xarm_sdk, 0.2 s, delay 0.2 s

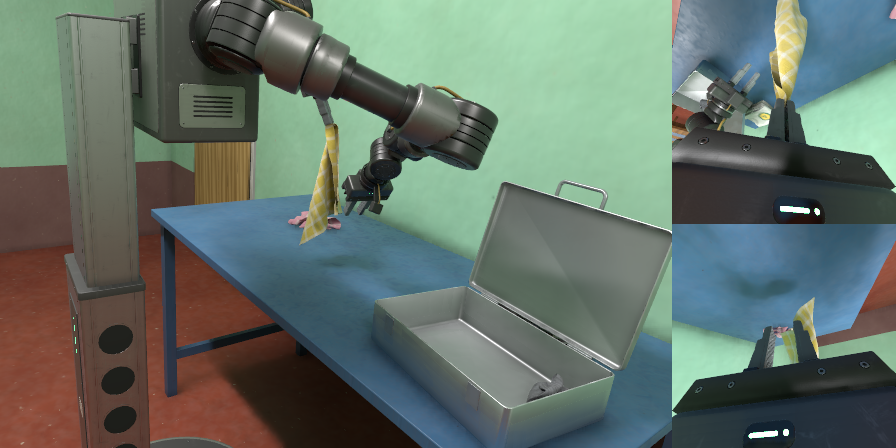R 473 -26 202, 11 64 -76, -99 17 0, 27. L 467 117 411, 29 -28 -92, 80 60 7, 2. Base. Camera -268 -1038 541, 54 79 -29, 84 -54 8
right.set_servo_cartesian([473.4, -26.2, 202.3, -179.9, 40.8, -99.7])
right.set_gripper_position(208)
left.set_servo_cartesian([467.1, 116.8, 411.4, 175.9, 23.4, 125.5])
left.set_gripper_position(17)
base.move(0.0, 0.0, 0.0)

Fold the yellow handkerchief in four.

right.set_servo_cartesian([476.4, -16.5, 204.9, -180.3, 40.4, -102.3])
left.set_servo_cartesian([466.1, 115.8, 411.8, 175.4, 24.8, 135.5])
left.set_gripper_position(39)
